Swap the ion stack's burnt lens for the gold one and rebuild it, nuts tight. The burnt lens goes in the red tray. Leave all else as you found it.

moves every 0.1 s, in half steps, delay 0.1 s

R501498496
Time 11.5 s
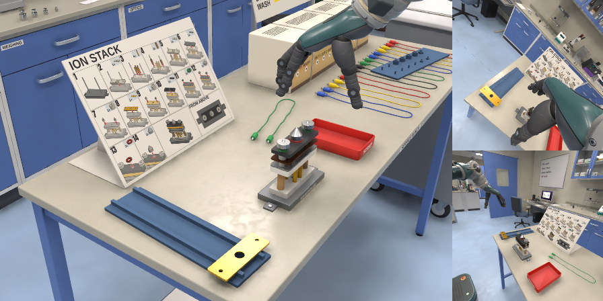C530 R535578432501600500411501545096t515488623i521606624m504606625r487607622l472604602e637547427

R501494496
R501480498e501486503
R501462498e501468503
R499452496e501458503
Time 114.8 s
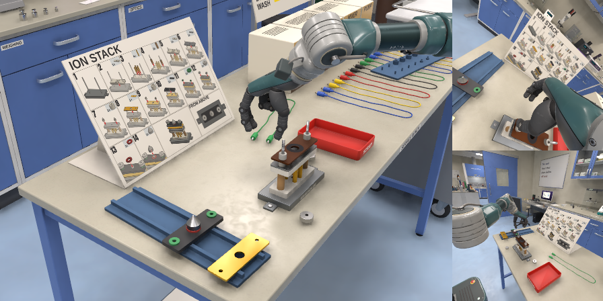C530 R520614475500600500422500562040t515519624i523574625m506574625r490541566l479539560e623570478

R579496567500496500500t500504499i500498499m500498499
R588496576500496500500t500499500i500499500m500499500
R583498573500496500500t500499500e575538460
R562508555t500507498i499495499m500495499r500500499l500500499
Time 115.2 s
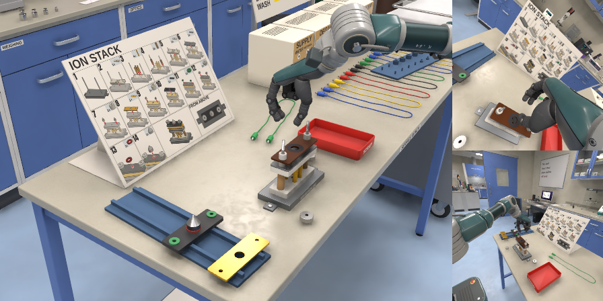C530 R537614490500600500420500560028t515525624i524568625m506568625r490541566l479539560e640577470

R539524534t500501500i500498500m500499500r499500500l501500500
R520546515t500502500i500499500m500499500
R507560504t501509498i500496499m500496499r500500498l500500499
R501556498t500499500i500501500m500500501r500500501l500500501
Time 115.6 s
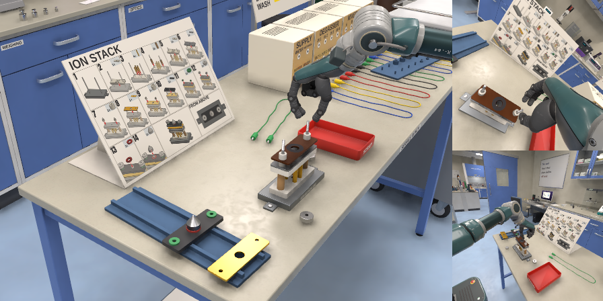C530 R544621497500600500419500559022t515529624i523565625m506565625r490540565l479539559e645579467

R501540498t500506499i500497499m500497499r500500499l500500499
R501524496t499495502i500502501m500502501r500500501l500500501
R501514498
R499508497r500500501
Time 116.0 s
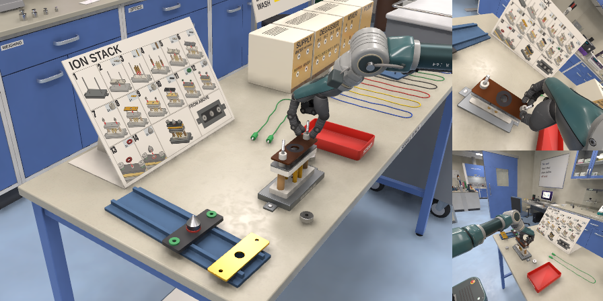C530 R545629497500600500419500559018t515531624i523564625m506564625r490540565l478539559e646579467

hold
R501502496m500501500
Ri501501500
Rm500501500
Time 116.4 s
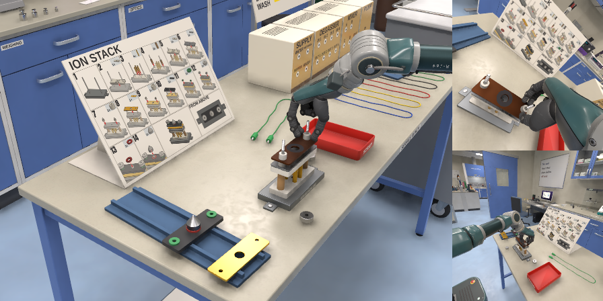C530 R544629497500600500419500559021t515529624i524565625m506565625r490540566l478539560e646579467

R501498498
R501494498t500498500i500501500
hold
R499496496
Rt500501500
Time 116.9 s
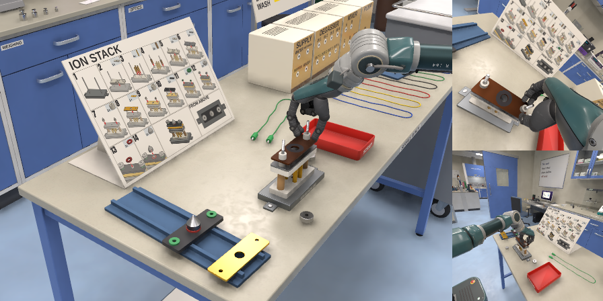C530 R544628497500600500420500559024t515527624i524566625m506565625r490540566l478539560e646579467

hold
Rt500503500i500498500m500498500
Rt500505500i500496500m500495500
hold
Rt500504500i500496500m500495500
